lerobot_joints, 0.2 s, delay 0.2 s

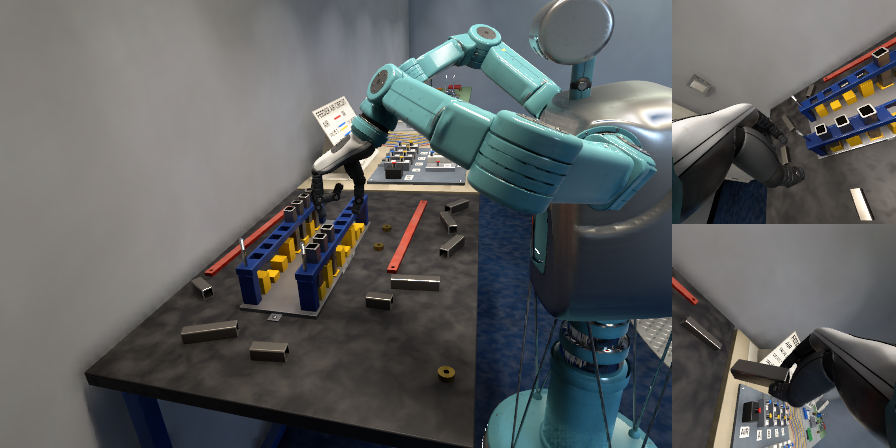R joints 145 31 -122 106 -113 98 -98, 570 -281 262, 9 -51 -85, 87 -38 32, 9, tips 14 29 124, 15 63 125, 7 45 63. L joints 133 61 -100 116 -104 89 -106, 519 300 223, 0 0 -100, -94 -35 0, 28, tips 15 -17 125, 15 -76 126, 6 -44 74. Torso joints 229. Base. Camera 284 982 502, 31 -87 -39, -95 -30 -8
{"right_j1.pos": 144.7, "right_j2.pos": 31.4, "right_j3.pos": -121.7, "right_j4.pos": 105.6, "right_j5.pos": -113.2, "right_j6.pos": 97.6, "right_j7.pos": -98.5, "right_grip.pos": 10, "right_thumb_x.pos": 14.2, "right_thumb_y.pos": 29.4, "right_thumb_z.pos": 123.7, "right_index_x.pos": 15.2, "right_index_y.pos": 63.0, "right_index_z.pos": 124.8, "right_middle_x.pos": 6.8, "right_middle_y.pos": 44.7, "right_middle_z.pos": 62.8, "left_j1.pos": 133.1, "left_j2.pos": 60.6, "left_j3.pos": -100.2, "left_j4.pos": 115.8, "left_j5.pos": -104.2, "left_j6.pos": 89.0, "left_j7.pos": -106.5, "left_grip.pos": 30, "left_thumb_x.pos": 15.5, "left_thumb_y.pos": -16.7, "left_thumb_z.pos": 124.6, "left_index_x.pos": 14.9, "left_index_y.pos": -76.4, "left_index_z.pos": 125.5, "left_middle_x.pos": 6.4, "left_middle_y.pos": -43.8, "left_middle_z.pos": 74.4, "t1.pos": 228.8, "forward.pos": 0.0, "left.pos": 0.0, "turn_left.pos": 0.0}

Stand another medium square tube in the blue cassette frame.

{"right_j1.pos": 144.8, "right_j2.pos": 31.3, "right_j3.pos": -121.6, "right_j4.pos": 105.6, "right_j5.pos": -113.1, "right_j6.pos": 97.7, "right_j7.pos": -98.4, "right_grip.pos": 0, "right_thumb_x.pos": 17.5, "right_thumb_y.pos": 59.3, "right_thumb_z.pos": 111.0, "right_index_x.pos": 20.8, "right_index_y.pos": 35.3, "right_index_z.pos": 112.0, "right_middle_x.pos": 6.8, "right_middle_y.pos": 44.8, "right_middle_z.pos": 62.8, "left_j1.pos": 133.1, "left_j2.pos": 60.7, "left_j3.pos": -100.2, "left_j4.pos": 115.9, "left_j5.pos": -104.2, "left_j6.pos": 89.0, "left_j7.pos": -106.5, "left_grip.pos": 30, "left_thumb_x.pos": 15.6, "left_thumb_y.pos": -16.1, "left_thumb_z.pos": 124.5, "left_index_x.pos": 14.9, "left_index_y.pos": -76.3, "left_index_z.pos": 125.5, "left_middle_x.pos": 6.4, "left_middle_y.pos": -43.9, "left_middle_z.pos": 73.9, "t1.pos": 228.9, "forward.pos": 26.2, "left.pos": 54.9, "turn_left.pos": 5.1}
